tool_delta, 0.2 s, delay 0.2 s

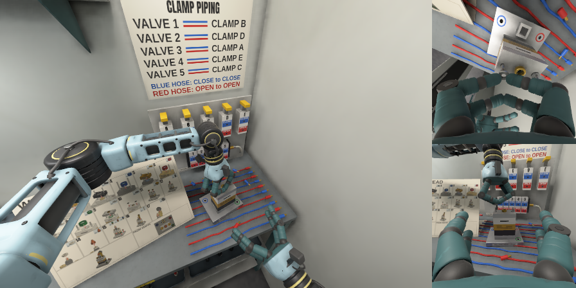R 112 460 204, -51 -7 86, 86 0 51, 112, tips 19 -66 131, 19 66 131, -19 66 131, -19 -66 131. L 18 463 319, 16 98 -15, 63 1 77, 5, tips 19 10 108, 19 -11 108, -19 -6 108, -19 6 108. Base. Camera 1471, 0 62 78, 100 0 0

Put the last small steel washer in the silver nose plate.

R500500500t500500500i500500500m500500500r500500500 L502500505500500500495t500498499i500505497m500506496r500494496 B500500500
